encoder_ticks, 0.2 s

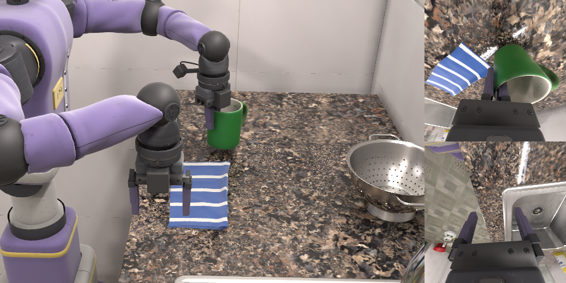R joints 103 76 -98 119 -87 90 -48, 300 -260 140, 0 0 -100, 100 1 0, 68. L joints 81 40 -83 97 80 -90 8, 380 124 84, 1 0 -100, 74 67 0, 6. Torso joints 435. Camera 371 -963 671, 1 86 -50, 100 0 2
3221,2917,931,3402,1053,3075,1504,68,2967,2499,1104,3146,2960,1028,2142,6,435

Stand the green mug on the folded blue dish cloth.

3221,2917,931,3402,1053,3075,1504,68,2967,2488,1104,3151,2957,1025,2157,0,435
